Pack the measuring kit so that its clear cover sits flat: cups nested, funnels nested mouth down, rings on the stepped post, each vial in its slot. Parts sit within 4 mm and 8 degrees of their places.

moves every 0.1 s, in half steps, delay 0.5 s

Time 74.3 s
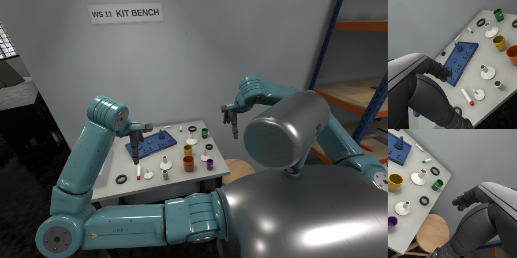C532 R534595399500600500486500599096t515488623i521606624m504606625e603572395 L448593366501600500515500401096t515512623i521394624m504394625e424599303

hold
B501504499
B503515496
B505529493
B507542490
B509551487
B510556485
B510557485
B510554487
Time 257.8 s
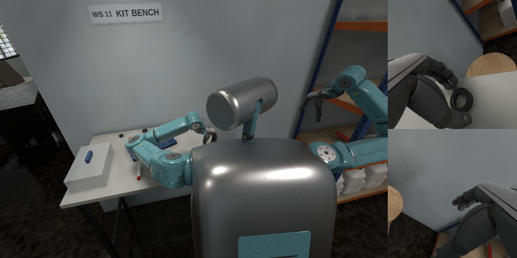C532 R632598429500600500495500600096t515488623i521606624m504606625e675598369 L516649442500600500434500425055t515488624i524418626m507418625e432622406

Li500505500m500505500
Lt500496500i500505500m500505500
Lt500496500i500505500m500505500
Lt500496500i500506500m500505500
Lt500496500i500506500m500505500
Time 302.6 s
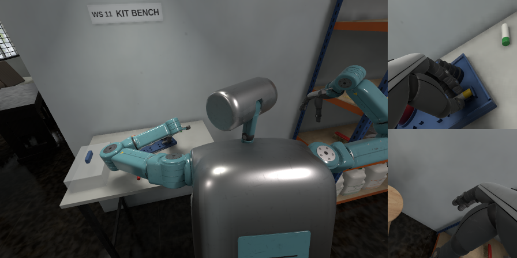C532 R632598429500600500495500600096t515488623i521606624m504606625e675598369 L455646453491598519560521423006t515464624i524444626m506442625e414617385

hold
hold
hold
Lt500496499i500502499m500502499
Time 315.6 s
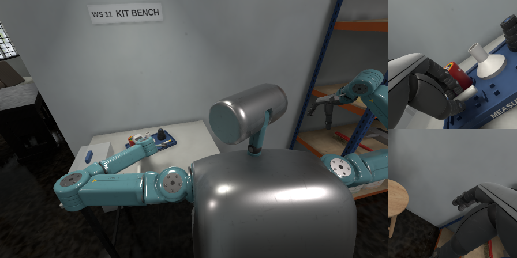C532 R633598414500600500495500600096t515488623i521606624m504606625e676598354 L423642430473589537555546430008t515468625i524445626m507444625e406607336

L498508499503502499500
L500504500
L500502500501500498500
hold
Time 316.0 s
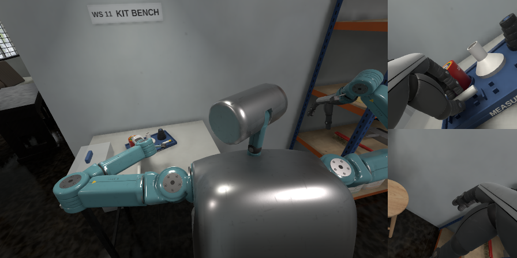C532 R633598414500600500495500600096t515488623i521606624m504606625e676598354 L422643430475589538555545429008t515468625i524445626m507444625e406608335

hold
L500502500
hold
L500504500
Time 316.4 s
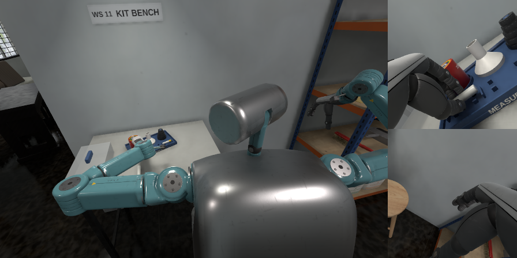C532 R633598414500600500495500600096t515488623i521606624m504606625e676598354 L422644430476589539554546430008t515467624i525445626m507444625e406609334

L500504500
hold
hold
hold
L502502501
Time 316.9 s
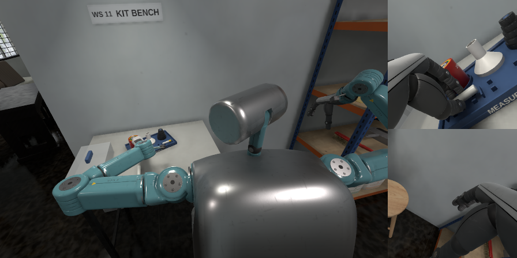C532 R633598414500600500495500600096t515488623i521606624m504606625e676598354 L422645430476589539555545430008t515467624i525445626m507444625e406609334

L502504501500502500500
L500504500
L498502499500502500500
L498502499
hold
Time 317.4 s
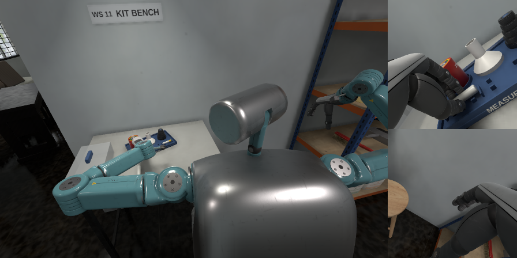C532 R633598414500600500495500600096t515488623i521606624m504606625e676598354 L422645430476589539555545430008t515467624i525445626m507444625e406609334

hold
Lt500496499i499503499m500502499
Lt500501500i500501500m500501500
Li500499500m500499500
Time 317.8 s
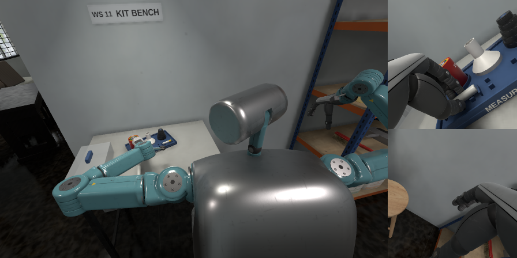C532 R633598414500600500495500600096t515488623i521606624m504606625e676598354 L422646430476589539554545429008t516467624i525444626m507444625e406609333

Lt500502500i500498500m500498500
Lt500503500i500498499m500498499
Lt500504500i500497499m500497499
Lt500507500i499492499m500495500
Lt499507501i499494500
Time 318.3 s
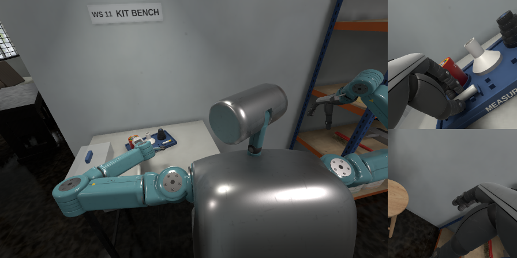C532 R633598414500600500495500600096t515488623i521606624m504606625e676598354 L422646430476589539554545429009t516468624i525443627m507443626e406609333

Lt499508501
hold
Lt499507501i500501500
Lt499508501
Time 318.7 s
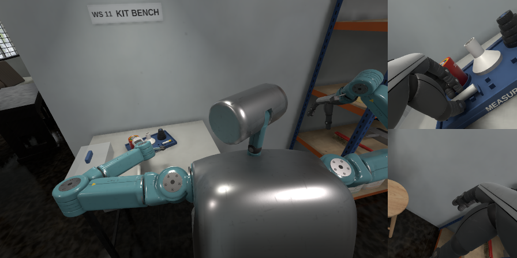C532 R633598414500600500495500600096t515488623i521606624m504606625e676598354 L422646430476589539554545429014t516469624i525439625m507439625e406609333

hold
Lt499508502
hold
L501500498
L502492496
L503480493498502499500t499507501
L504466491498506499500e500498485
L505464487496514498500t500496500
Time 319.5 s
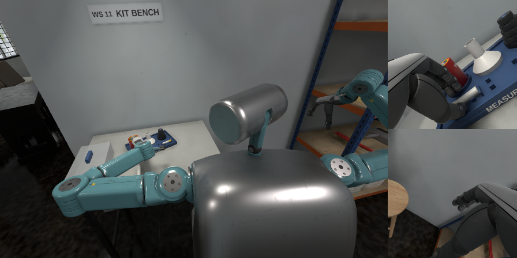C532 R633598414500600500495500600096t515488623i521606624m504606625e676598354 L422645430476589539554546429020t515472624i524436626m507436625e406609333

L505474483491524496500t501492499
L506482481489530495500
L506488481487532495500
L506494481486534496500
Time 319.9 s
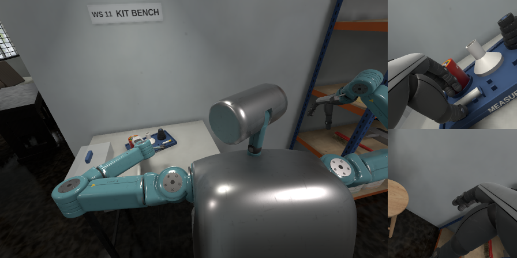C532 R633598414500600500495500600096t515488623i521606624m504606625e676598354 L423642429477589539553545428027t514478625i524436626m507436625e406609331

L506496481486534496500
L504496480488534497500
L504496480488534497500
L504496480487534499500e504508491
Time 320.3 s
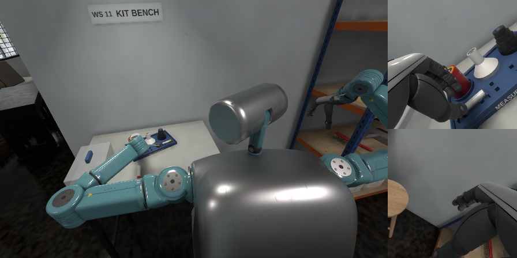C532 R633598414500600500495500600096t515488623i521606624m504606625e676598354 L424637425486592536540538417020t515472625i524436626m507436625e407613322

L504496480488534502500
L504498480491534501500
L502498479491534501500
L502500479490536502500t500505500i500494500m500494500
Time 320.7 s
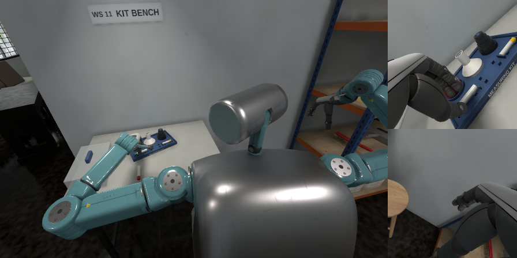C532 R633598414500600500495500600096t515488623i521606624m504606625e676598354 L426636421496596529518529406020t515471624i524436626m507436625e409614317

L503500482490536502500t500507500i500492500m500493500
L503500482493536501500
L503500482493536501500
L503502482492536503500
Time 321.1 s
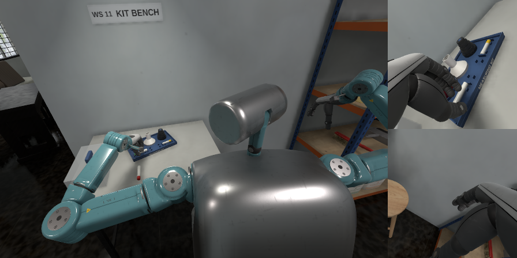C532 R633598414500600500495500600096t515488623i521606624m504606625e676598354 L427636417503598522494522403020t515471624i524436626m507436625e409615315

L501502481494536504500e497502512
L500504480494536504500
L500504480495536502500
L501504481495536502500
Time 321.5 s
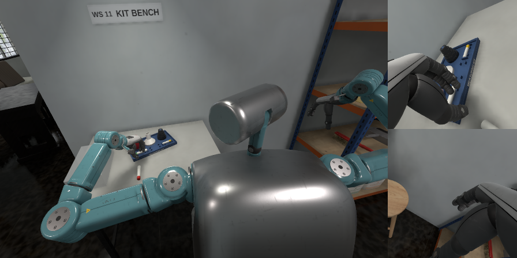C532 R633598414500600500495500600096t515488623i521606624m504606625e676598354 L427636412506599515468516407033t515477624i524429626m507430625e409615316

L501502481494536504500
L501502481496536505500
L501502481497536503500
L501504481497536503500
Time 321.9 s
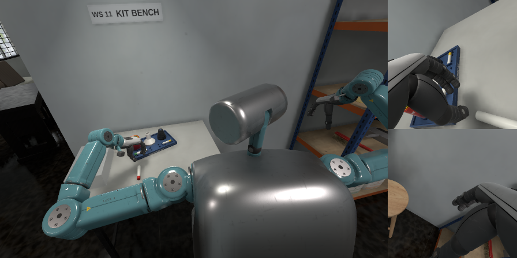C532 R633598414500600500495500600096t515488623i521606624m504606625e676598354 L428636408506599509444511418034t515478624i524429626m507429625e408614319

L503504482496536505500
L504504480496536505500
L502506479496536505500
L501516481498534506500
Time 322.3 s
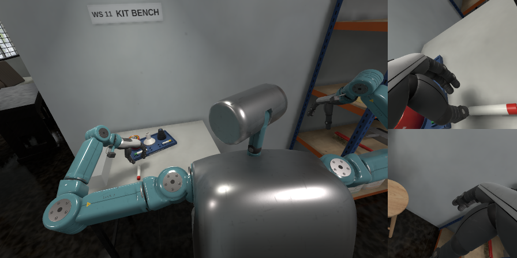C532 R633598414500600500495500600096t515488623i521606624m504606625e676598354 L428637404506600504424507436034t515478624i524428626m507429625e407612322

L501526483498530504500
L501530487498522504500
L500528494
L501520498e503508499
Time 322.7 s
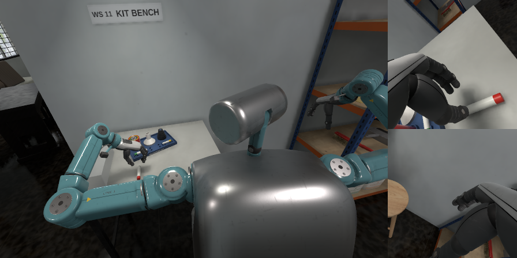C532 R633598414500600500495500600096t515488623i521606624m504606625e676598354 L429638399503600501409503458034t515478624i524428626m507429625e407610325

L501510498500500500500
L500502500
hold
hold
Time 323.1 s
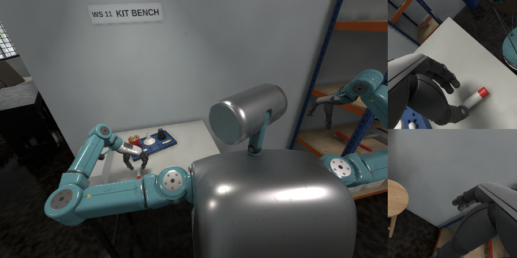C532 R633598414500600500495500600096t515488623i521606624m504606625e676598354 L429643396500600499403500476034t515478624i524429626m507429625e406610325

hold
L500506500
L499512502
L499516502
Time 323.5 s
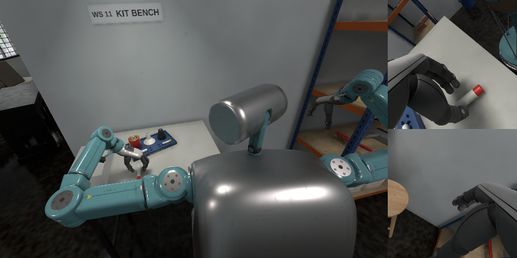C532 R633598414500600500495500600096t515488623i521606624m504606625e676598354 L429645396500600499403500477034t515478624i524429626m507429625e407611325

L499516502
L500514500
L500510500
L500506500
hold
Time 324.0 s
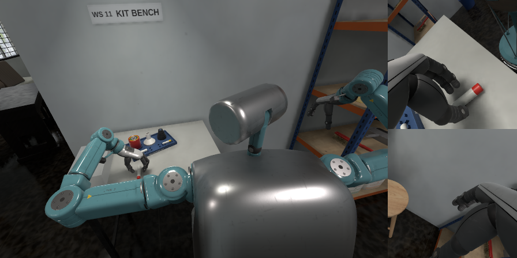C532 R633598414500600500495500600096t515488623i521606624m504606625e676598354 L429647396500600499403500477034t515478624i524428626m507429625e407611325

hold
hold
hold
Lt500496500i500503500m500503500
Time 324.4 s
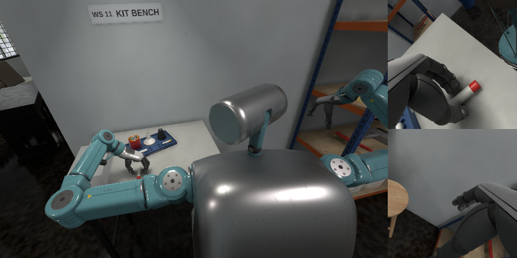C532 R633598414500600500495500600096t515488623i521606624m504606625e676598354 L429649396500600499403500477034t515478624i524428626m507429625e407611325

Lt500494500i500506500m500505500
L500502500m500505500
Lt500495500i500506500m500505500
Lt500496500i500506500m500505500
Lt500496500i500506500m500505500
Lt500496500i500506500m500506500
Lt500496500i500506500m500506500
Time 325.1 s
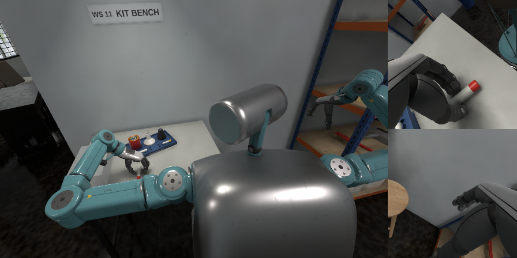C532 R633598414500600500495500600096t515488623i521606624m504606625e676598354 L429649396500600499403500477026t515474624i524433626m507433625e407611325

Lt499500500i500501500m500503500
Lt500495499i499502499m499501499
L500500500t501491497i499503498m499502498
Lt501490497i499504498
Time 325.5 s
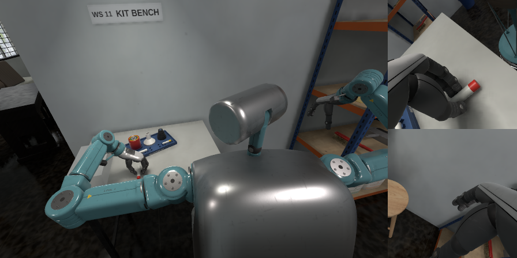C532 R633598414500600500495500600096t515488623i521606624m504606625e676598354 L429649396500600499403500477015t516469624i524439626m507439626e407611325

Li499505498m500505498
L500498500i499506499
L500492500
L500482500500498500500
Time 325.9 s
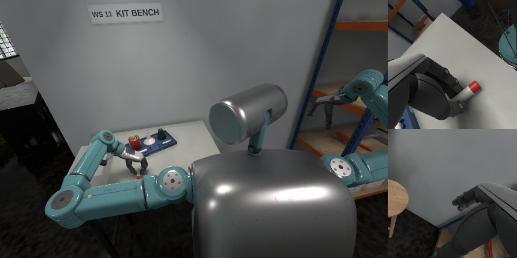C532 R633598414500600500495500600096t515488623i521606624m504606625e676598354 L429649396500600499403500477012t515469625i524441626m506441626e407611325

L500474500500496500500
L501468503500494500500
L502462510501486498500
L504462517499476497500
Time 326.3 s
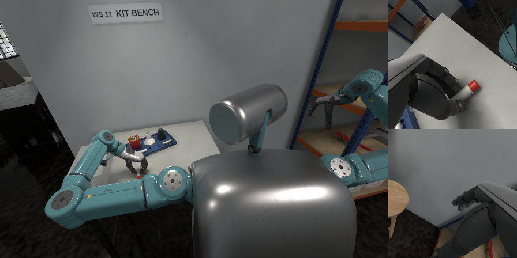C532 R633598414500600500495500600096t515488623i521606624m504606625e676598354 L429649396500600499403500477011t515468624i524442626m507441625e407611325

L505474524502470496500
L506488528502466496500
L507496531502462496500
L507498531502462496500e502510494
